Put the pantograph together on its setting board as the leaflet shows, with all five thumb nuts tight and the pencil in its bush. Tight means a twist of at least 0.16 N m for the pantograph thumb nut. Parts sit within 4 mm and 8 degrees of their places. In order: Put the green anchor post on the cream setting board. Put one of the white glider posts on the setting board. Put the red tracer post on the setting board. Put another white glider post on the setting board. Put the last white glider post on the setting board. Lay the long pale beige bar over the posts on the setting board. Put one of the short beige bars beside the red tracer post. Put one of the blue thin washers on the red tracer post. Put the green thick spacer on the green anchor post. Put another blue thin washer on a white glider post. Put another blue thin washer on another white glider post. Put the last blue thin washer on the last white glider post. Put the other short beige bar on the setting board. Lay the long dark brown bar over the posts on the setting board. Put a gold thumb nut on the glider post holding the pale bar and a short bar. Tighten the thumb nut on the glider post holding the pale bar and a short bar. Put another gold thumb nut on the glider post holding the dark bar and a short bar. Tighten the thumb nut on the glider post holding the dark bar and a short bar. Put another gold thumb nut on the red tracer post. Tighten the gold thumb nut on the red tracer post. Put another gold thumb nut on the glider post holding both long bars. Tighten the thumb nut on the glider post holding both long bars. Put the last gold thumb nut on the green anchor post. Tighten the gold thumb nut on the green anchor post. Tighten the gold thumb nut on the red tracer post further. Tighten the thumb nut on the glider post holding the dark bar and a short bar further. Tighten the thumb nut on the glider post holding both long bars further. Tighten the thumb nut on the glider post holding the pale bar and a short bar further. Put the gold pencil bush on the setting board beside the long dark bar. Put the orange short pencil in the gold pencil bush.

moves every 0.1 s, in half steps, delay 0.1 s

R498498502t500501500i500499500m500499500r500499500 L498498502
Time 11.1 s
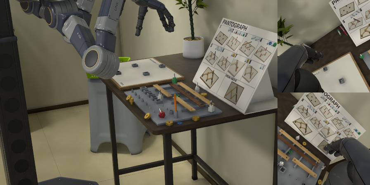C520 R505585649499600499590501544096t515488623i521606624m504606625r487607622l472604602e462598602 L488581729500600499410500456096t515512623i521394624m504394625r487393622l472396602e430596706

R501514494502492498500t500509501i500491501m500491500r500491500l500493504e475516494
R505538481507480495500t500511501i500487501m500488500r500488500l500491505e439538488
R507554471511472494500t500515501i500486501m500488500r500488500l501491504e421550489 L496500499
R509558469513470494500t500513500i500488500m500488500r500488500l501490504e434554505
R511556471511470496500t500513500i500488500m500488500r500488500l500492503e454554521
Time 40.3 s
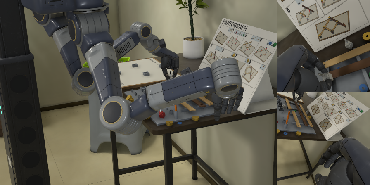C520 R548629557492595529532475591020t515530624i521564626m504564625r488565622l472567609e479617534 L521644703503600500415502448003t516466624i516440625m506454563r490457556l478458551e440629650

L451500599500508498500e521506539
L451500599500508500500
L451500597500508500500
L451498597500510498500
L453498597500510498500
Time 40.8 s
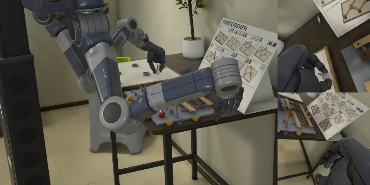C520 R548629557492595529532475591020t515530624i521564626m504564625r488565622l472567609e479617534 L509645729504600500411503455003t516466624i516440625m506454563r490457556l478458551e446630661

L456500593500508498500e538484556
L460504582502508498500e533484553
L468508563
L475510544500504500500
L485514524
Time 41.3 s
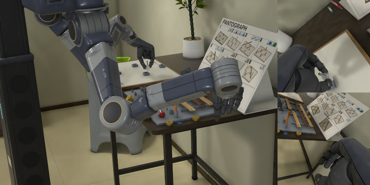C520 R548629557492595529532475591020t515530624i521564626m504564625r488565622l472567609e479617534 L499646750505600500408504461003t516466624i516440625m506454563r490457556l478458551e455628676

L494516511
hold
hold
L496500499
hold
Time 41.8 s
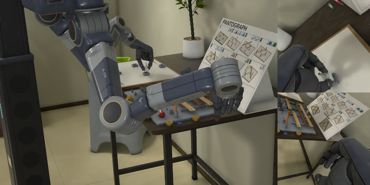C520 R548629556492595529532475591020t515530624i521564626m504564625r488565622l472567609e479617534 L498648753505600500408504462003t516466624i516440625m506454563r490457556l478458551e455628678

hold
L498504502
L498508502500502500500
L498508502
L498506500
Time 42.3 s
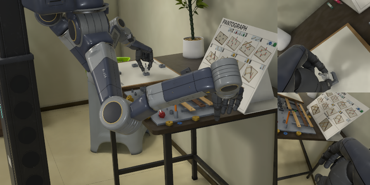C520 R548629557492595529532475591020t515530624i521564626m504564625r488565622l472567609e479617534 L498649752504600500407504463003t516466624i516440625m506454563r490457556l478458551e454628678

L498504500
L498504500
L498506502
L498506502
hold
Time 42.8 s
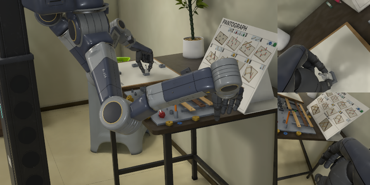C520 R548629557492595529532475591020t515530624i521564626m504564625r488565622l472567609e479617534 L498651753504600500407504463003t516466624i516440625m506454563r490457556l478458551e453629678

hold
hold
Lt502492498i501508498
Lt501500500i500501500
Lt500502500i500499500
Lt500503500i500498500
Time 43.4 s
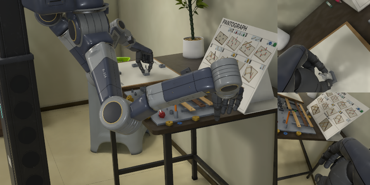C520 R548629557492595529532475591020t515530624i521564626m504564625r488565622l472567609e479617534 L498651753504600500407504463004t516466624i516439626m506454563r490457556l478458551e453629678

Lt500503500i500496500
Lt500506500i500494500m500500502r500501502l500501502
Lt499505500i499495500m500502506r501503503l500501504
Lm500501506r500501505l500501503
Lm500500506r500501503l501501505
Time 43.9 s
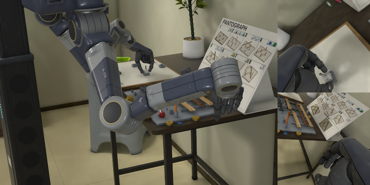C520 R548629557492595529532475591020t515530624i521564626m504564625r488565622l472567609e479617534 L498651753504600500407504463012t516472624i516434626m506455564r490458557l478459552e453629678

Lm500499504r500499505
Lm500500502r500501505l501501504
Lm500500502
Lm500500502r500501503
Ll500500501
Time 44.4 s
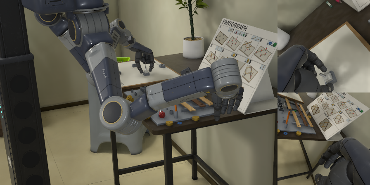C520 R548629557492595529532475591020t515530624i521564626m504564625r488565622l472567609e479617534 L498651753504600500407504463015t515474624i515432626m507456571r490459565l479461559e453629678

Lm500500502
L498486498
L497458493500502498500m500501501
L500442476504506501500t500502500i500498500m500501501
L504442444506514503500e506494477
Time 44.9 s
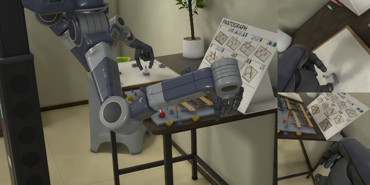C520 R548629557492595529532475591020t515530624i521564626m504564625r488565622l472567609e479617534 L498647752505600500407505463015t515474624i515432626m507456574r490460566l478461560e454628678

L506458416507520503500e485506459
L504480401509522504500e461522450
L503496397509520504500e442530450
L505500397507520503500e435528457
L507500396507522503500e431524467
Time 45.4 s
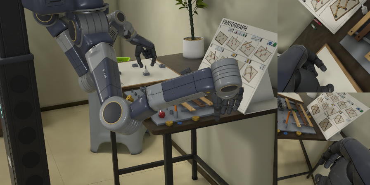C520 R548629556492595529532475591020t515530624i521564626m504564625r488565622l472567609e479617534 L499638727502600509402504481017t515476624i515430626m507457574r490460566l478461560e447632668

L507500396507522503500e431524477
L505500395510520502500e432520485
L505500395510520502500
L507500396508522501500
L507500398508522501500
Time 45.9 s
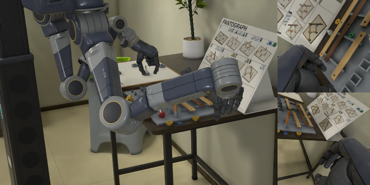C520 R548629556492595529532475591020t515530624i521564626m504564625r488565622l472567609e479617534 L501639698502598518400502501017t515476624i515430626m507457574r490460566l478461560e428638662

L505500397508520500500
L505500397510520500500
L505500397510522500500
L505500397508522500500e491498484
L505500395509520498500
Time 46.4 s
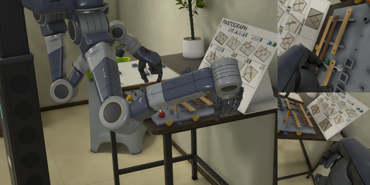C520 R548629557492595529532475591020t515530624i521564626m504564625r488565622l472567609e479617534 L503639670506596526402501521017t515476624i515430626m507457574r490460566l478461560e419640663

L505498395509520498500
L505498397509522498500
L505500397509522498500
L503500397509520498500
L503500399509520496500
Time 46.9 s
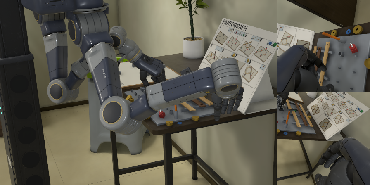C520 R548629557492595529532475591020t515530624i521564626m504564625r488565622l472567609e479617534 L506639642514593533408500540017t515476624i515430626m507457574r490460566l478461560e419638658

L502500411509518496500
L503504431507514497500
L503508454502510498500
L501514474500506498500
L500514490500504498500
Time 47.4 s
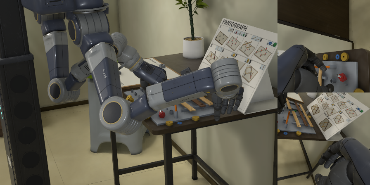C520 R548629556492595529532475591020t515530624i521564626m504564625r488565622l472567609e479617534 L507640623521591537414499551017t515476624i515430626m507457574r490460566l478461560e421636651

hold
hold
hold
L501518506
L502536511500500502500
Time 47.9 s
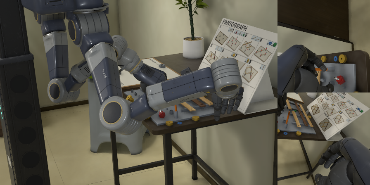C520 R548629557492595529532475591020t515530624i521564626m504564625r488565622l472567609e479617534 L507642622522591536415499553017t515476624i515430626m507457574r490460566l478461560e420636652

L504540513500502502500
L504534511
L500530508
L499522506
L499516504
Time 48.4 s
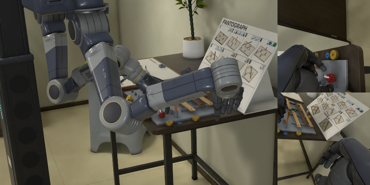C520 R548629557492595529532475591020t515530624i521564626m504564625r488565622l472567609e479617534 L509651624521591536415498553017t515476624i515430626m507457574r490460566l478461560e418638658

L500510502
L500506502
L500504502
hold
L498500502
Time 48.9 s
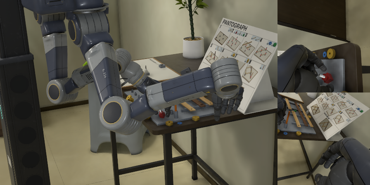C520 R548629557492595529532475591020t515530624i521564626m504564625r488565622l472567609e479617534 L509654625521591536415498553017t515476624i515430626m507457574r490460566l478461560e418639659

Lt500495500i500505500
Lt500494500i500506500
Li500506500
Lt500495500i500506500
Lt500496500i500506500
Lt500496500i501507500
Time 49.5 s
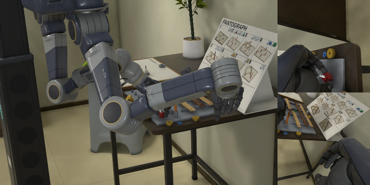C520 R548629557492595529532475591020t515530624i521564626m504564625r488565622l472567609e479617534 L509654625521591536415498553008t515470624i515437626m507457574r490460566l478461560e418639659

Lt500495500
Lt500494498i501507497m500500499r500500499
Lt501488496i502513495m500500497r500500497l501500497
Lt502482493i503518492
Li503517494m500500497r500500497
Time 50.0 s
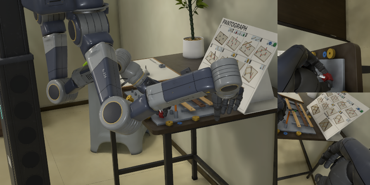C520 R548629557492595529532475591020t515530624i521564626m504564625r488565622l472567609e479617534 L509654625521591536415498553004t515468625i516441626m507457574r490460566l478461560e418639659

Lm500500497r500500497l501500497
Lm500500497
Li503518493m500500497r500500497
Lt502484495m500500497r500500497l500500498
L498496500
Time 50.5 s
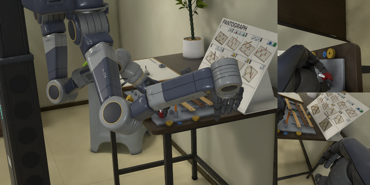C520 R548629557492595529532475591020t515530624i521564626m504564625r488565622l472567609e479617534 L509654625521591536415498553003t515466624i517441626m507456569r490460561l479461555e418639659

L496478499m500500497r500499497l500500498
L491460504
L481454535498506502500m500500497l500499499
L471458568493510505500
L466474593493512507500t503483494m500499498r499499499l500499499
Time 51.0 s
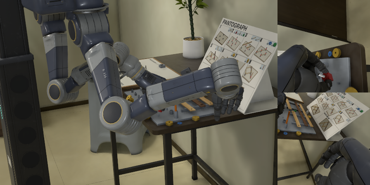C520 R548629556492595529532475591020t515530624i521564626m504564625r488565622l472567609e479617534 L508649626521591536416499554003t515467624i518441626m507456565r490459557l479461552e418639659

L464490603493514507500
L466498608493514507500
L468498606491514506500r500498499l500499499
L468500606491514506500
L466500608493514507500
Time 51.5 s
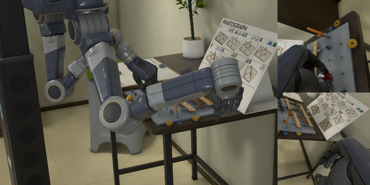C520 R548629557492595529532475591020t515530624i521564626m504564625r488565622l472567609e479617534 L498644654520595525424499565003t515466624i518441626m507455563r490458556l478459551e412642673

L464500605493516507500
L466500604492516509500
L466500606494514509500e551496467
L469500600494514509500e574492465
L477500569495510507500t504483495i501518493e565490478
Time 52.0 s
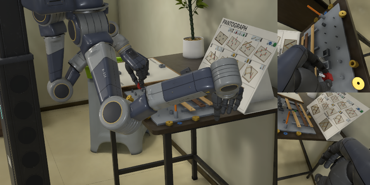C520 R548629557492595529532475591020t515530624i521564626m504564625r488565622l472567609e479617534 L489644683517597516434499575003t515466624i518441626m507455563r490457556l478459551e414642673

L486498540497506504500e545492490
L491498525e523498508
L492500523500502502500e508502524
L493500525499502504500e499504538
L493500527499504504500e491504547
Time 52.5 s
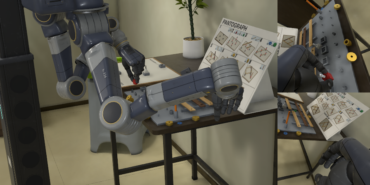C520 R548629556492595529532475591020t515530624i521564626m504564625r488565622l472567609e479617534 L485644695515598512439499579003t518467624i516441626m507455563r490457556l478459551e424641673

L491500525e485504546
L489500524498502502500e484502542
L489500524498504502500t501483494e486500542
L491500527498504502500e485500546
L490500531498504502500e485498548
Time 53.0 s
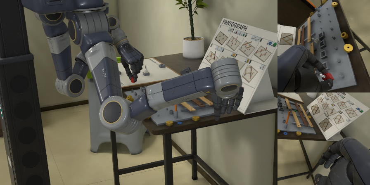C520 R548629557492595529532475591020t515530624i521564626m504564625r488565622l472567609e479617534 L483644701513599510441499581003t518467624i516441626m507455563r490457556l478459551e421641685

L488500532498504502500e483496546
L488498530500504502500e486494542
L489500528500504502500e486494540
L489500528498504502500t500483494e487492538
L485500538497504504500e486488544
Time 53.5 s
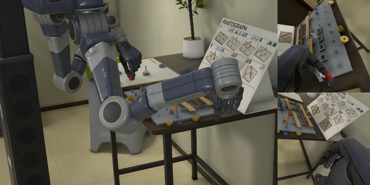C520 R548629557492595529532475591020t515530624i521564626m504564625r488565622l472567609e479617534 L481644709511599509445499583003t518467624i516441626m507455563r490457556l478459551e417640696

L478498565497508506500e478476575
L471498592495514507500e469462602
L466498608494514509500e466450606
L466498608494514509500e470442596
L466500606494514509500e475436589
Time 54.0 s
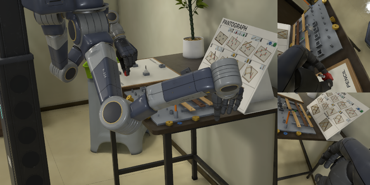C520 R548629557492595529532475591020t515530624i521564626m504564625r488565622l472567609e479617534 L474644728506600504453499588003t517467624i516441626m507455563r490457556l478459551e410632717

L468500604496514509500e478430583
L470500596499514508500e482424576
L472502584499512506500e484424566
L478508565499508506500e491436549
L485512546499506504500e498454532
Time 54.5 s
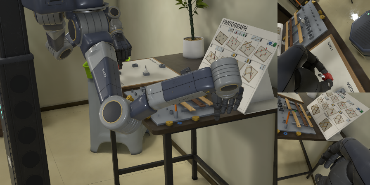C520 R548629557492595529532475591020t515530624i521564626m504564625r488565622l472567609e479617534 L466645755498600500465499593003t517467624i516441626m507455563r490457556l478459551e404613739

L492514523t499483494e499474518
L497516507e497490507
L498510502500500500500
hold
hold
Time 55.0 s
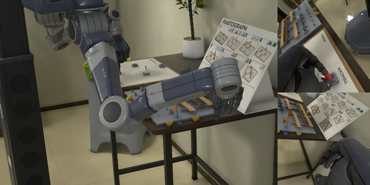C520 R548629557492595529532475591020t515530624i521564626m504564625r488565622l472567609e479617534 L464648762496600499467499594003t515467624i516441626m507455563r490457556l478459551e403606743

hold
hold
hold
L500500498t503483494
hold
hold
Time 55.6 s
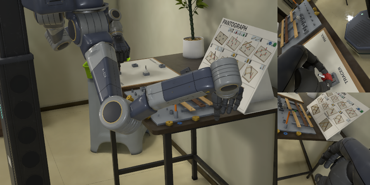C520 R548629557492595529532475591020t515530624i521564626m504564625r488565622l472567609e479617534 L464648761496600499467499594003t515467624i516441626m507455563r490457556l478459551e403606743

hold
L496502499500500502500
L496506497499498504500e497494504
L496508497e495492505
L496506499e495492503
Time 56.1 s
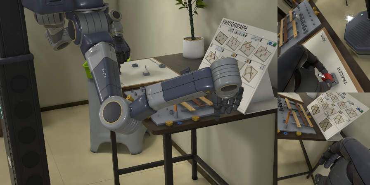C520 R548629557492595529532475591020t515530624i521564626m504564625r488565622l472567609e479617534 L464649761494600499466499594003t515467624i516441626m507455563r490457556l478459551e403606744

L496504499e497492504
L498504500e497490506
L498506500e497490506
L498500500e502500500
hold
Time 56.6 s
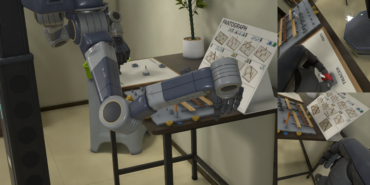C520 R548629557492595529532475591020t515530624i521564626m504564625r488565622l472567609e479617534 L463650761494600499466499594003t515467624i516442626m507455563r490457556l478459551e401603745

hold
hold
hold
hold
hold
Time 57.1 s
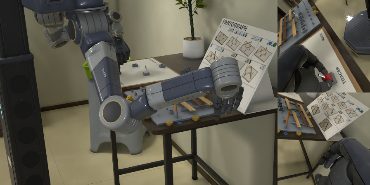C520 R548629557492595529532475591020t515530624i521564626m504564625r488565622l472567609e479617534 L463650761494600499466499594003t515467624i516442626m507455563r490457556l478459551e402604745

hold
L500500498
L500502500500498500500
L498502500500494500500
L498502500500496500500
L496500499500502500500
L496502497500506500500
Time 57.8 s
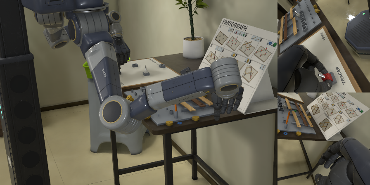C520 R548629557492595529532475591020t515530624i521564626m504564625r488565622l472567609e479617534 L463651761494600499464499593003t515467624i516442626m507455563r490457556l478459551e401604744

L498502498500508500500
L498502498500506500500
hold
L501502496500496500500
L500502498500492500500
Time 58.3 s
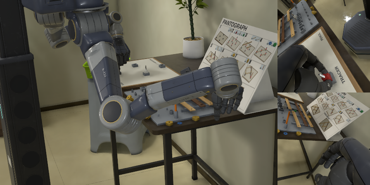C520 R548629557492595529532475591020t515530624i521564626m504564625r488565622l472567609e479617534 L463651761494600499468499595003t515467624i516442626m507455563r490457556l478459551e402604745

L500500500500494500500
L500500500500496500500i503516494
L500502502500500500500
L498502502500506500500
L496500501500508500500
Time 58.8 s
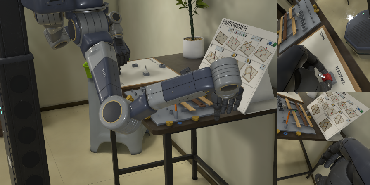C520 R548629557492595529532475591020t515530624i521564626m504564625r488565622l472567609e479617534 L463651761494600499465499594004t515467624i516442626m507455563r490457556l478459551e402605744

L496502501500506500500
L496502499
L496502497500496500500
L498502498
hold
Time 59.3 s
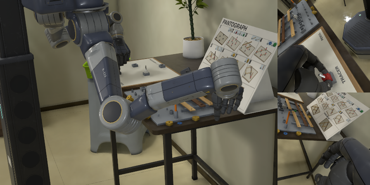C520 R548629557492595529532475591020t515530624i521564626m504564625r488565622l472567609e479617534 L463651761494600499467499595004t515467624i516442626m507455563r490457556l478459551e402604744

hold
L498500500
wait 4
Lt503482494
hold
hold
Lt503484495i502514495
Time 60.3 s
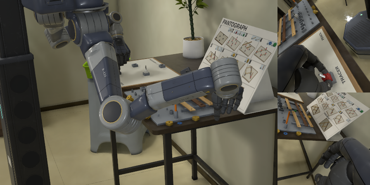C520 R548629557492595529532475591020t515530624i521564626m504564625r488565622l472567609e479617534 L463651761494600498467499594004t516467624i516442626m507455563r490457556l478459551e402605744

Lt501492498i501507498
Lt500501500i500499500
Lt500502500i500498500
Lt500503500i500497500
Lt500503500i500496500
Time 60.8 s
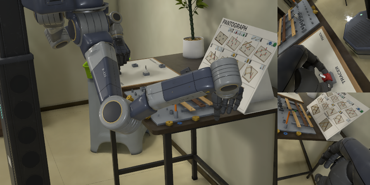C520 R548629557492595529532475591020t515530624i521564626m504564625r488565622l472567609e479617534 L463651761494600498467499594006t516469625i516440626m507455563r490457556l478459551e402605744

Lt500506500i499492500m500500502r500501502l500501501
Lt500504500m500501507r500502506l501502505
Lr500501504l500501504
Lt499500500m499500506r500503504l501502504
Lm500500502r500502504l500501504
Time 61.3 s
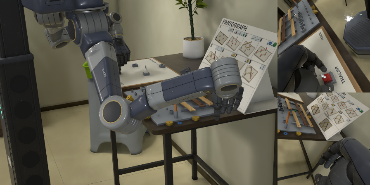C520 R548629557492595529532475591020t515530624i521564626m504564625r488565622l472567609e479617534 L463652761494600498467499594015t516475625i515432626m507456568r490459560l478460554e402605744

Lm500500502l501501504
L498498500m500500502l500499503
Lr500500502l501500502
Lm500500502
Lm500500502r500499501
L498478500500498500500m500500502r500499501e494484509
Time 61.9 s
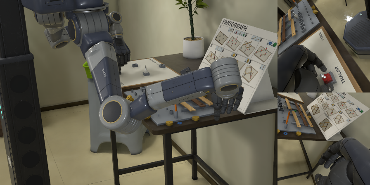C520 R548629557492595529532475591020t515530624i521564626m504564625r488565622l472567609e479617534 L463651761494600498467499594016t515474625i515431626m506456572r490461565l479461559e402605744

L500450500500496500500t500499500i500502500e486460520
L512434488500490502500e487444526
L531430473499482506500e500452522
L555450455497478507500e520478512
L576476441495478505500e538500505
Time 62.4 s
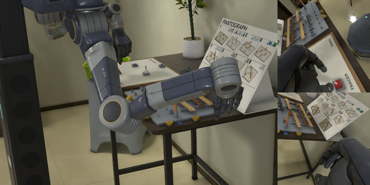C520 R548628557492595529532475591020t515530624i521564626m504564625r488565622l472567609e479617534 L465641759492600498462499592014t515474625i515433626m506457574r490460566l479461560e400595749

L585494435495478505500e547510501
L585500435495476507500e551512497
L586500433495476505500e554510496
L584498432495476505500e554512492
L582498434495478505500
